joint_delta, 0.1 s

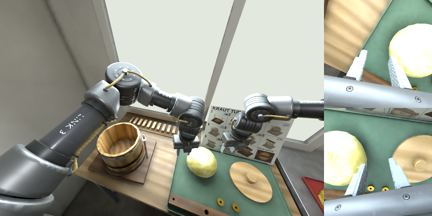R joints 106 42 -119 116 -69 3 -27, 470 -304 162, 0 0 -100, 14 -99 0, 42. L joints 104 -13 -111 92 -66 12 23, 437 -72 164, 1 0 -100, 14 -99 0, 42. Torso joints 754. Base. Camera 136 8 682, 78 7 -62, 9 -100 0

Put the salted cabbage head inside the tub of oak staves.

R483503498497511487494500 L485497491490505494493500 B500500500
